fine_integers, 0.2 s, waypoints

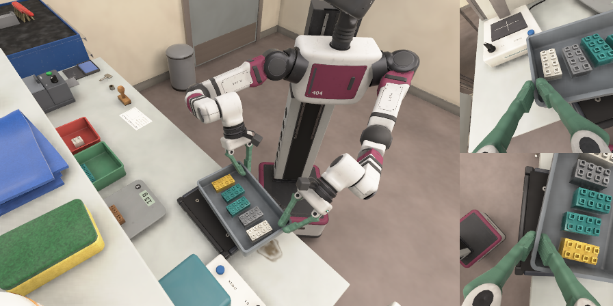R 427 -301 78, 37 26 -89, 58 -81 0, 2. L 614 -188 88, 48 -65 -59, -81 -59 0, 2. Camera 969 -316 758, -67 -4 -74, -6 100 1
42679,-30071,7843,-27880,-8944,-6653,200,61414,-18762,8776,22173,-11286,11244,201

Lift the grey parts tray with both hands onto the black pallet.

39316,-32283,7042,-28486,-7778,-6627,0,58804,-22822,8095,21286,-12141,10886,0
